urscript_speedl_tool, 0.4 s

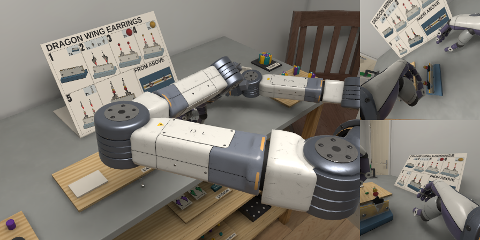R 22 661 963, -70 64 -32, -71 -56 43, 30, tips 15 25 124, 21 69 125, 4 69 125, -12 70 122, -27 72 109. L 30 621 797, 1 100 -4, 82 -3 -57, 0, tips 18 -36 106, 19 -53 109, 7 -45 62, -10 -43 56, -22 -42 51. Base. Camera 715, 0 60 80, 100 0 0

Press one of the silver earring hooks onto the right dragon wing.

speedl(in_tool([0.000, 0.000, 0.000, 0.00, 0.00, 0.00]), a=5) # right
rq_move(176) # right
set_thumb([0.000, 0.000, 0.000]) # right
set_index([0.000, 0.000, 0.000]) # right
set_middle([0.000, 0.000, 0.000]) # right
set_ring([0.000, 0.000, 0.000]) # right
set_little([0.000, 0.000, 0.000]) # right
speedl(in_tool([-0.001, 0.003, 0.003, -0.16, -0.03, 0.00]), a=5) # left
rq_move(255) # left
set_thumb([0.000, 0.000, 0.000]) # left
set_index([0.000, 0.000, 0.000]) # left
set_middle([0.000, 0.000, 0.000]) # left
set_ring([0.000, 0.000, 0.000]) # left
set_little([0.000, 0.000, 0.000]) # left
set_base([0.000, 0.000, 0.000])
